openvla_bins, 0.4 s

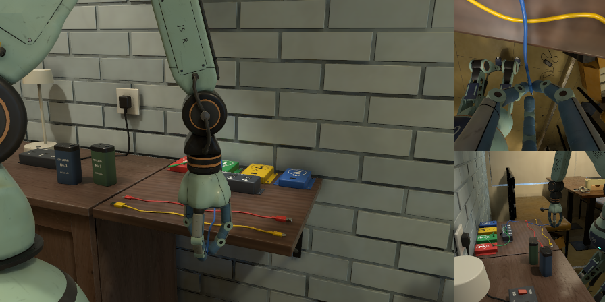R -40 176 717, -1 96 26, 75 18 -64, 12, tips 0 -8 148, 11 6 149, -18 10 147. Base. Camera 1159, 1 -97 -26

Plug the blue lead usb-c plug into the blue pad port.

128 128 120 128 122 126 0 128 128 128 128 128 128 128 128 128 128 128 128
